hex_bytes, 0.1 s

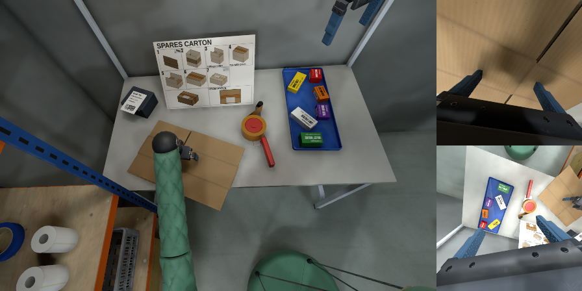R 284 344 467, 0 100 0, -85 0 -52, 110. L -199 818 355, 5 98 21, -98 1 19, 110. Base. Camera 845, -5 90 44, 100 6 0

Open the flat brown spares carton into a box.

8008008008008008000008257B97FA8097FF7C4000800800800
